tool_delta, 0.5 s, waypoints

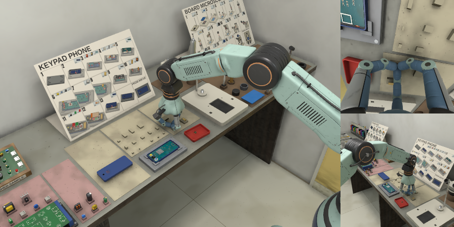R 5 858 989, 2 100 3, -42 -2 91, 3, tips 0 -9 132, 9 5 133, -8 5 134. Camera 866, 0 63 78, 100 0 0

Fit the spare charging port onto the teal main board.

R500499494500500500497t500503498i496498497m505497497
